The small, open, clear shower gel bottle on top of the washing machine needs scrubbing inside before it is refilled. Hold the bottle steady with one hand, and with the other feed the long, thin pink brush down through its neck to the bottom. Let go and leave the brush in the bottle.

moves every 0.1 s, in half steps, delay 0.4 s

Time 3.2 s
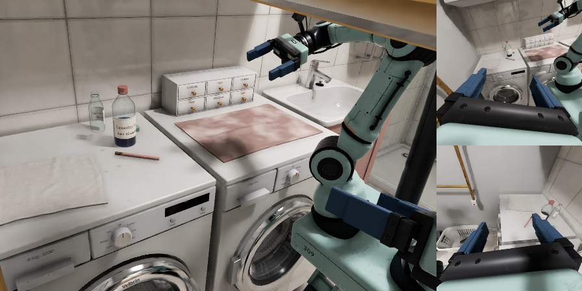C528 R534562484417536457447477582094e610530441 L549561337448520583583533544094e634534336

hold
R500494500 L500494500
R497480499e513488505 L497478499e499478498
R496460497e520472506 L497456499e499456498
R496444497499500503500e520458506 L496440495498500501500e498438496
R494442496e510456502 L493442494e498436496
R496446497e503458501 L496448497e498438496
R503458501e497462499 L504458503e499440498
R506474504501500497500e497472499 L506478504502500499500e501452497
R504490503
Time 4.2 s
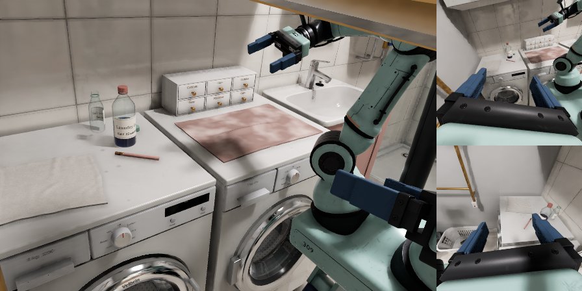C528 R533555484417535457447476582094e612526441 L549554337448520583583534544094e634528336

hold
L506502504
hold
hold
R492500497
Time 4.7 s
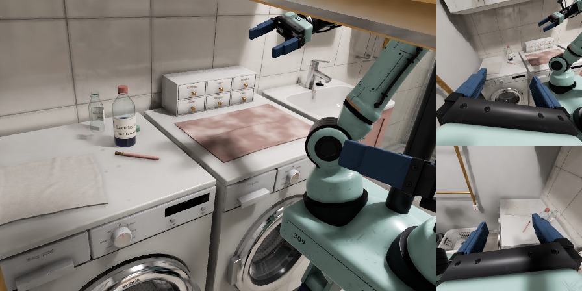C528 R533547484417536457447477582094e612518441 L548546336448520583583533544094e634516335

R480510500499504498500
R469520510498506496500
R447536518496512495500
R424546522496516495500
R405558524495520494500
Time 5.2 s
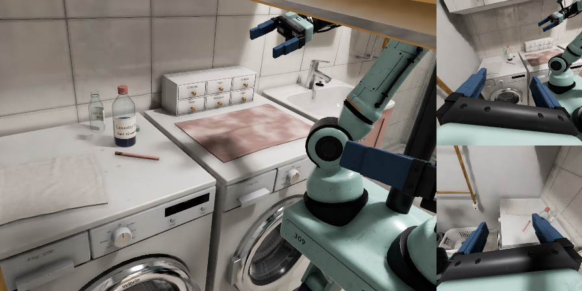C528 R534547484417536457447477582094e612519441 L549546337448520583583533544094e634516335

R399562525496522491500
R399566530494522492500
R397566530494522492500
R395566531494524492500
R395566529496524491500
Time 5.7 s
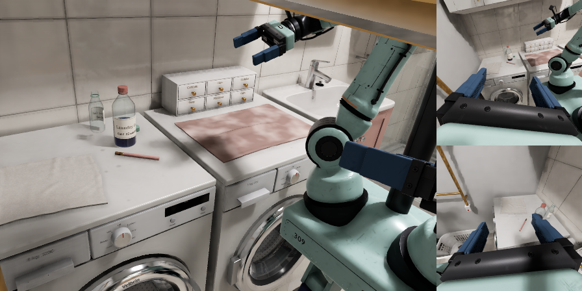C528 R520555488415538464454481587094e605516445 L549546337448520583583533544094e634516335

R397566530496524491500
R397564530494524492500
R397564530494524492500
R397564530494524492500
R397566530496524491500
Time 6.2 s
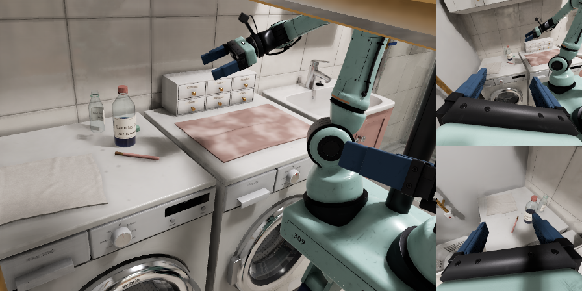C528 R497570495412542477469488594094e589513454 L549546337448520583583533544094e634516335

R397566530494522492500
R397566530494522492500
R402564530494522492500
R411560526497522493500
R424554522497518495500
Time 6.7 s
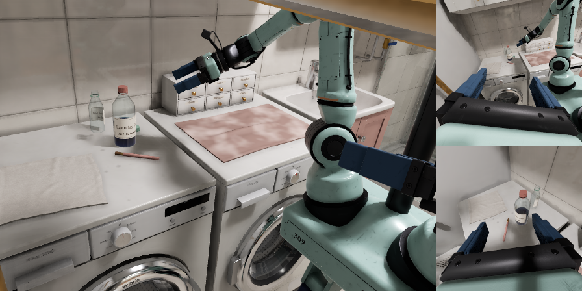C528 R473585501413548490486494599094e566515461 L549546337448520583583533544094e634516335

R445542515498514496500
R465530510499510498500
R485514505
hold
R500500500
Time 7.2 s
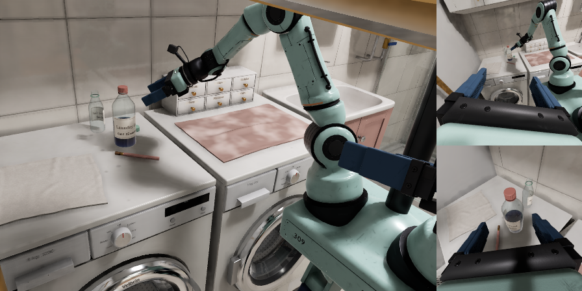C528 R452600507416554502501499600094e541523461 L549546337448520583583533544094e634516335

hold
hold
R489508501
R477520502
R460536503
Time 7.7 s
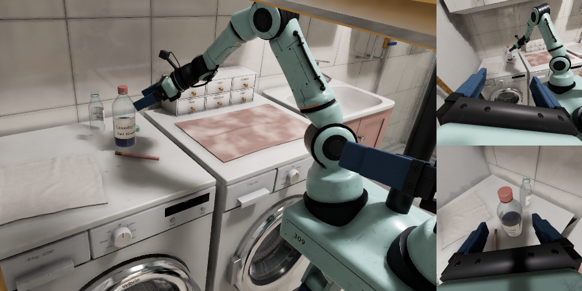C528 R448604509416554505506499600094e535526461 L549546337448520583583533544094e634516335

R450546506498500501500
R443550505
R443548505
R451540503500500500500
R461530503
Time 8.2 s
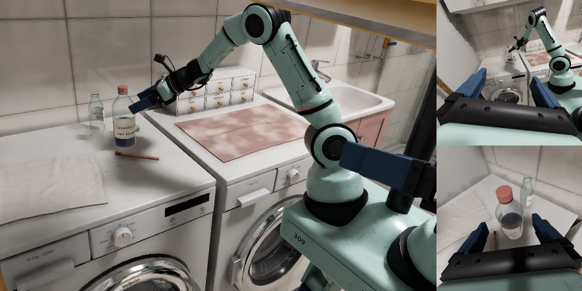C528 R443608509416555505506499600094e531529461 L549546337448520583583533544094e634516335

R473518504
R484512503500500500470
hold
R497502499
hold
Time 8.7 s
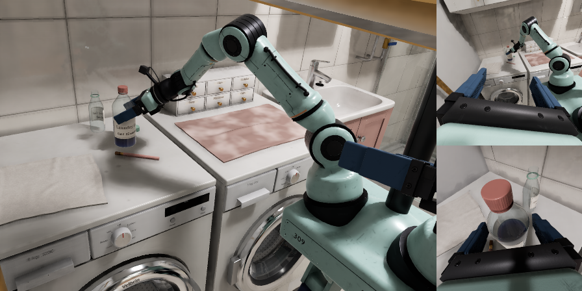C528 R432618510416555504505500600094e519540461 L549546337448520583583533544094e634516335

hold
R502496499
R506492499
R516488497
R527486496
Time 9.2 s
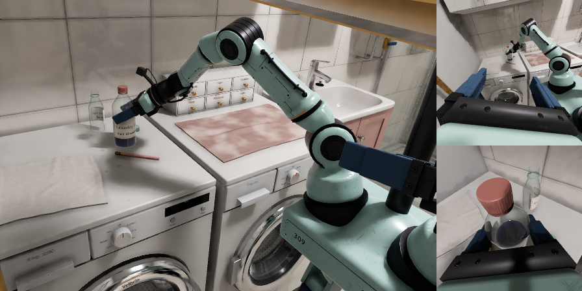C528 R430619510416555504505500600074e517542462 L549546337448520583583533544094e634516335

R540492495
R546496494
R541504494
R531506495
R516508497
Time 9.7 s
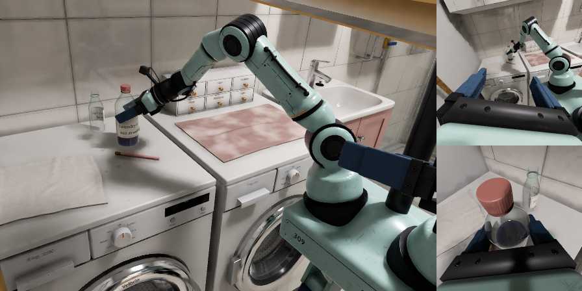C528 R433617510416555504505500600074e519540461 L549546337448520583583533544094e634516335

R507506501500500500520
hold
hold
hold
R504500498
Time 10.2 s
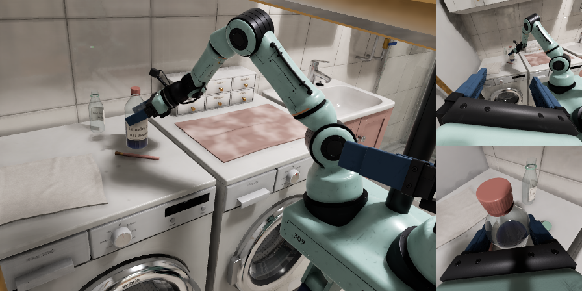C528 R440619509416555504505500600074e523536462 L549546337448520583583533544094e634516335

R513492499
R528478498
R547462498
R562448495
R569436496500502500500
R565426498500502500495
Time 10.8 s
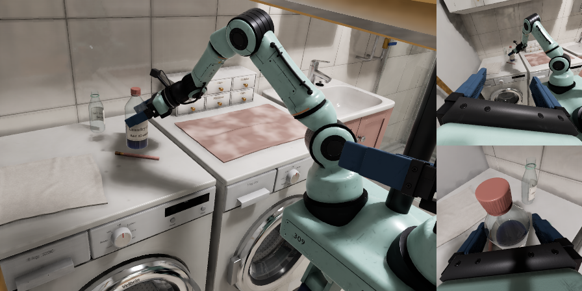C528 R441618509416555504505500600094e523536462 L549546337448520583583533544094e634516335

R549416501499506498500
R524408504498510496493
R490406511499514494500
R460414519499516494488
R433434527498518492500
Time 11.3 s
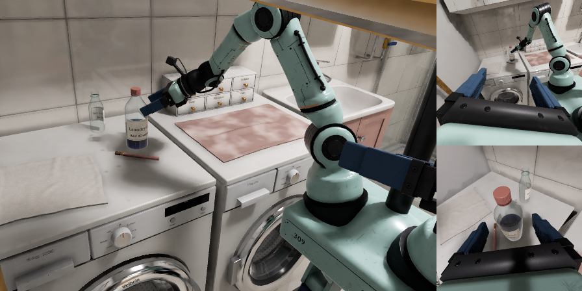C528 R454606508416554505506500600089e539524462 L549546337448520583583533544094e634516335

R413456532498518492488
R400478536498520492500
R394492538497520495493
R396508538498518496500
R402522537498516496497
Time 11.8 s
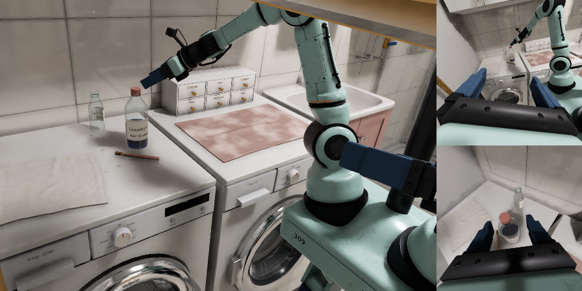C528 R452587511419558513517501599070e551519461 L549546337448520583583533544094e634516335

R413540536500514496500
R421554535500512496500
R433558531499510498500
R443554529499508498500
R458540524499506498500
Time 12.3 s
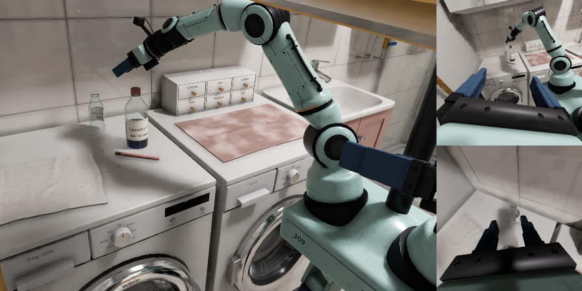C528 R429585520425562524530501595048e528530459 L549546337448520583583533544094e634516335

R472530515499504498503
hold
R495506503501502502497
hold
hold
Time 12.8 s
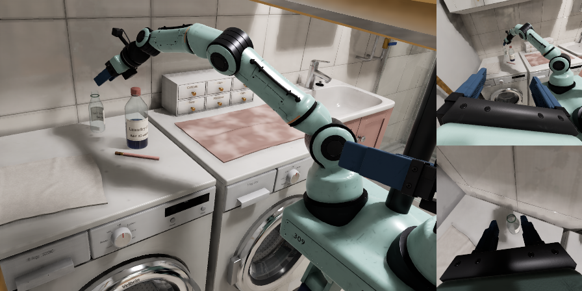C528 R413596526429564529537500593048e512550461 L549546337448520583583533544094e634516335

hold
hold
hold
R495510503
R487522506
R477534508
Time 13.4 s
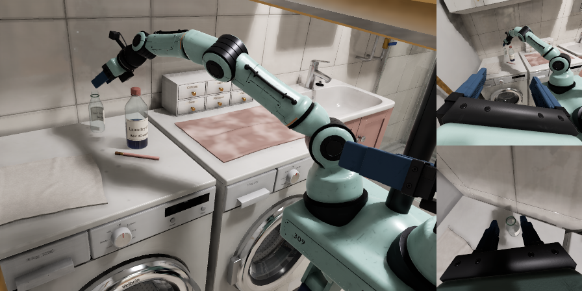C528 R412598527429564530539500592046e510553462 L549546337448520583583533544094e634516335

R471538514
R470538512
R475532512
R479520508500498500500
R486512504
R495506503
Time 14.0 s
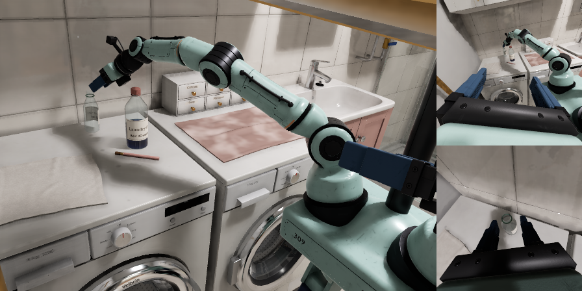C528 R408603529429564530539500592046e507559464 L549546337448520583583533544094e634516335

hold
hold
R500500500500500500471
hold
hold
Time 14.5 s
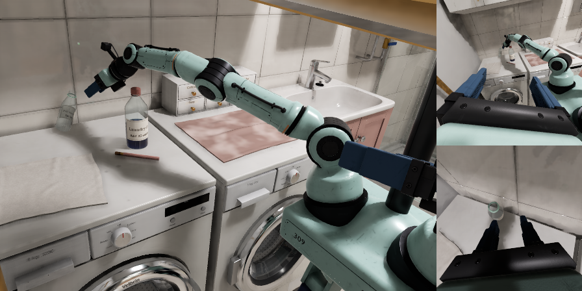C528 R404608531429564529538500592046e506569469 L549546337448520583583533544094e634516335

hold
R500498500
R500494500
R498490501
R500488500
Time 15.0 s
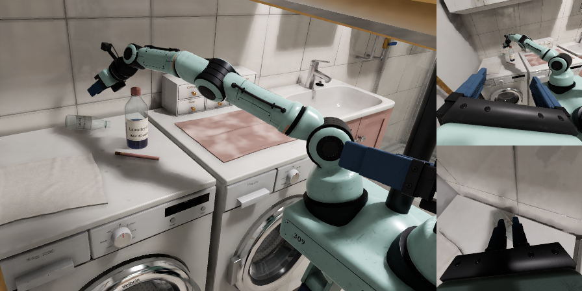C528 R404608531429564529538500592017e506569469 L549546337448520583583533544094e634516335

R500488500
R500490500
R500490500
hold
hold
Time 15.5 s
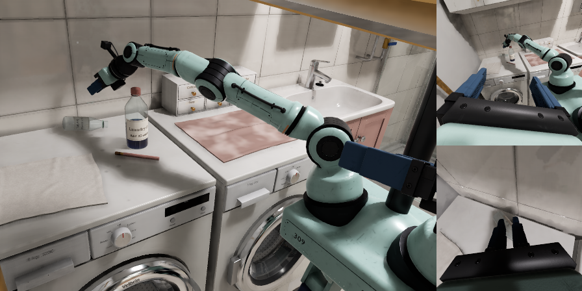C528 R404607531429564529538500592017e506569469 L549546337448520583583533544094e634516335

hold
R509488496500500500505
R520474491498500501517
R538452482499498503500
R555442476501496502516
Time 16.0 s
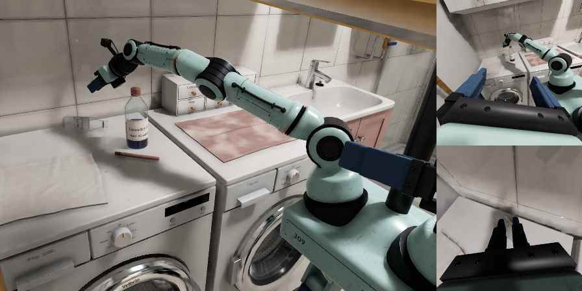C528 R404605531429564529538500592017e506569469 L549546337448520583583533544094e634516335

R570432470501492502500
R579432465501490502515
R586436462500488504500
R591446458500488504512
R597460457500486504500
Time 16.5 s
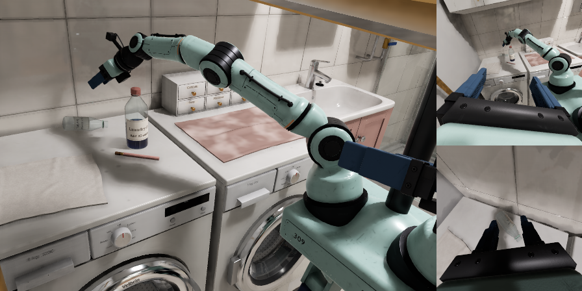C528 R410598528428563528537500593050e509555464 L549546337448520583583533544094e634516335

R601476455502484504509
R605492455503482505500
R604504458503482505506
R596520464501484506500
R579538470500484504500
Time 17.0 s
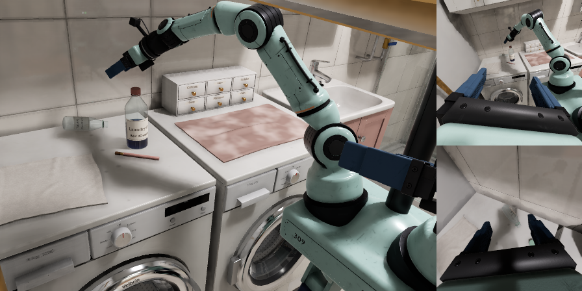C528 R429584519424561522529501596077e530529459 L549546337448520583583533544094e634516335

R555560476500486504500
R535574486502490504500
R522580494501494502500
R514574496501496502500
R508558498501496502500
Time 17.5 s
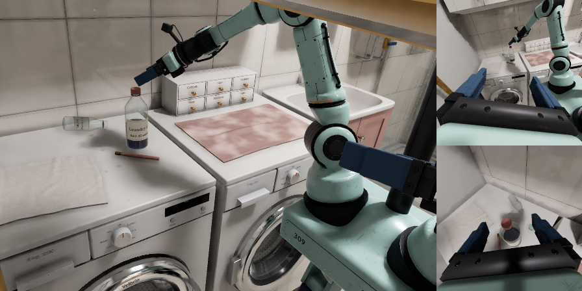C528 R452586509418556513516501599092e552518461 L549546337448520583583533544094e634516335

R504538500
R503520501
hold
hold
hold
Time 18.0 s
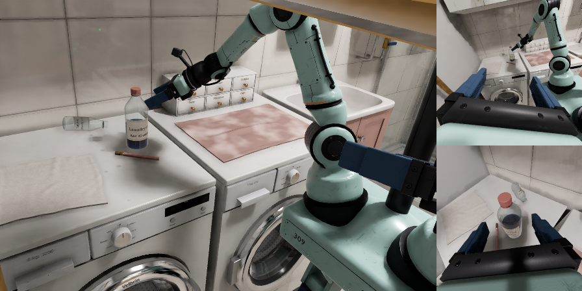C528 R457602507417555508510500599092e545521462 L549546337448520583583533544094e634516335

R488508499
R478518499
R461534501
R451542503
R443548505
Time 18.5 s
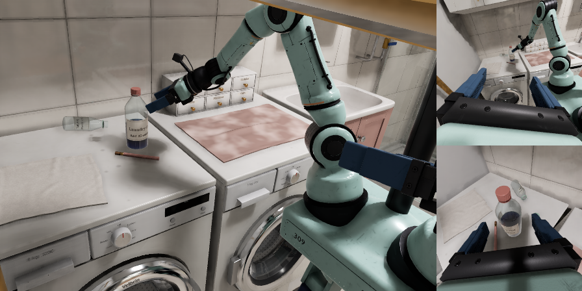C528 R458605507416554508510500600092e543522462 L549546337448520583583533544094e634516335

R443546505
R452540505500500500500
R461530503
R475518503
R485510500
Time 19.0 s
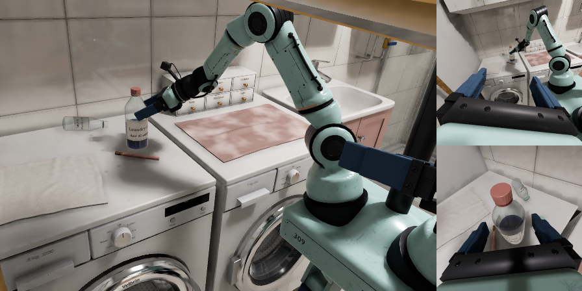C528 R448613508416554508509500600092e533528462 L549546337448520583583533544094e634516335

R494504501
hold
hold
R500500500500500500472
hold
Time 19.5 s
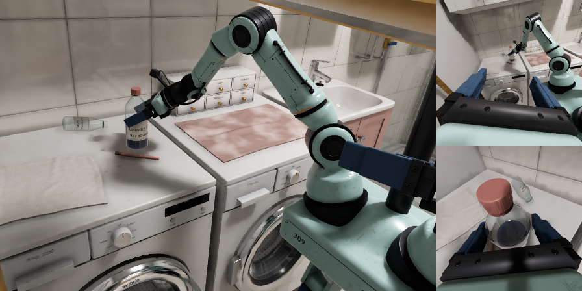C528 R441619509416554507509500600092e524535462 L549546337448520583583533544094e634516335

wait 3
R500496500
R500490500
R500486500
R500480500
R500482500
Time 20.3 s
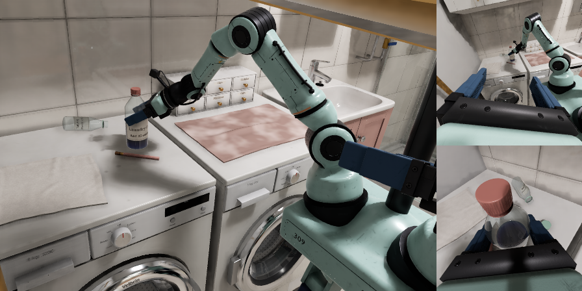C528 R440619509416554508509500600074e524535462 L549546337448520583583533544094e634516335

R500484500
hold
hold
hold
R486498504500502500500
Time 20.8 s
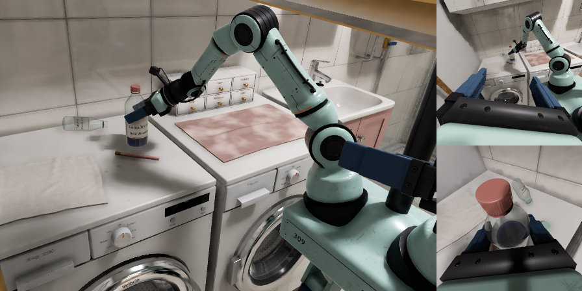C528 R440616509417555507509500600074e525534462 L549546337448520583583533544094e634516335

R466498507500504500500
R439498511500508500500e464530490
R419500511500510500500
R404500503500514500500
R396498491501516502500
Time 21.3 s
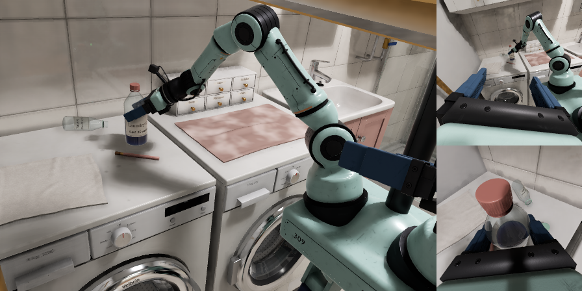C528 R439615509417555508510500600074e526534462 L549546337448520583583533544094e634516335

R394496472501516502500
R396496462501516502500
R402496455500516500500
R409498456500514500500e457554469
R418500461500514500500e455562459
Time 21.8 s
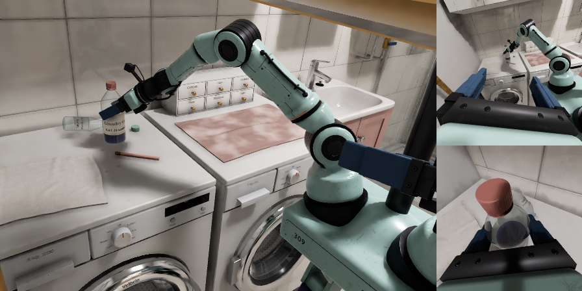C528 R419616510418555516519500598074e516542459 L549546337448520583583533544094e634517335

R427504468501512502500e452572450
R443506473e461566459
R463510482501504502500e475550474
R481508491e486528489
R492506497500502500520e494512496
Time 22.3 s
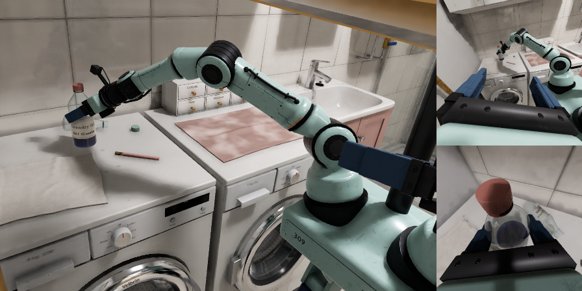C528 R398616501420555525530500595074e506554453 L549546337448520583583533544094e634516335

R497502499
hold
hold
hold
R512500497
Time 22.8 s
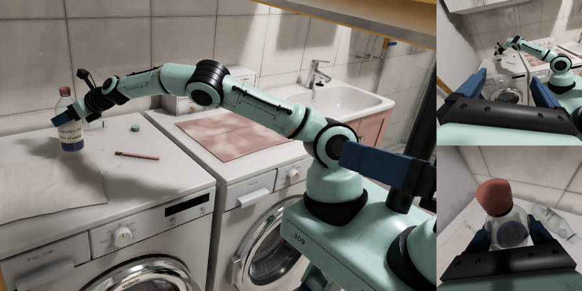C528 R391618497421554527533500594088e501565447 L549546337448520583583533544094e634516335

R525496493
R537492489
R542490487
R543492484e531442510
R545494483e523454483
